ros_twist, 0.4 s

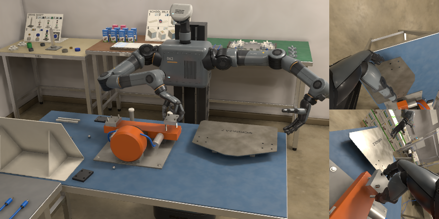R 495 41 147, 34 2 -94, -3 100 1, 54, tips 16 7 124, 26 78 125, 6 78 124, -14 43 56. L 437 580 160, 41 -88 -26, 11 -24 97, 96, tips 17 13 122, 29 -106 123, 6 -107 125, -18 -107 121. Base. Camera 2174 516 990, -87 -27 -41, -28 96 -3

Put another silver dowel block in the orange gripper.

right_twist: {linear: {x: 0.004, y: -0.010, z: -0.003}, angular: {x: 0.00, y: 0.00, z: 0.00}}
right_gripper: {position: 0.039}
right_thumb: {thumb_x: 0.000, thumb_y: 0.000, thumb_z: 0.000}
right_index: {index_x: 0.000, index_y: 0.000, index_z: 0.000}
right_middle: {middle_x: 0.000, middle_y: 0.000, middle_z: 0.000}
right_ring: {ring_x: 0.000, ring_y: 0.000, ring_z: 0.000}
left_twist: {linear: {x: 0.000, y: 0.000, z: 0.000}, angular: {x: 0.00, y: 0.00, z: 0.00}}
left_gripper: {position: 0.096}
left_thumb: {thumb_x: 0.000, thumb_y: 0.000, thumb_z: 0.000}
left_index: {index_x: 0.000, index_y: 0.000, index_z: 0.000}
left_middle: {middle_x: 0.000, middle_y: 0.000, middle_z: 0.000}
left_ring: {ring_x: 0.000, ring_y: 0.000, ring_z: 0.000}
cmd_vel: {linear: {x: 0.000, y: 0.000}, angular: {z: 0.000}}
